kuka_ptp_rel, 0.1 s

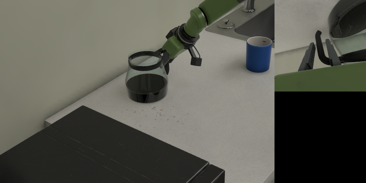R joints 3 40 90 3 14 -12, 602 -27 975, 61 -1 -79, 1 100 0, 33. Camera -212 968 1638, 59 -63 -51, -75 -65 -7

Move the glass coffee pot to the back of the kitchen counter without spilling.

PTP_REL {A1 0.01, A2 -2.39, A3 2.00, A4 -0.27, A5 0.45, A6 0.04}
